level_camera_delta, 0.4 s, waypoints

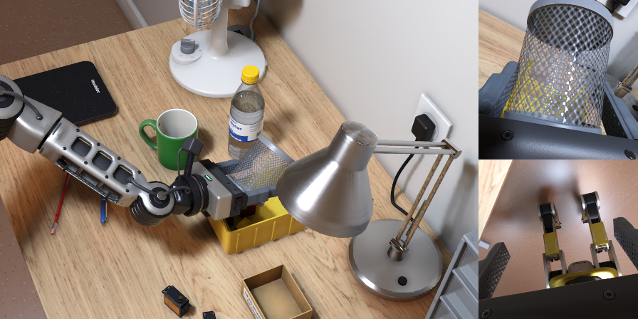R -229 804 288, 0 100 0, -32 0 -95, 110. L 95 1057 888, 85 21 48, 52 -23 -82, 79. Camera 1176, 4 75 66, 100 -6 0

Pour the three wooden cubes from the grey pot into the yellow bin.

R500500500 L507501510471493511489
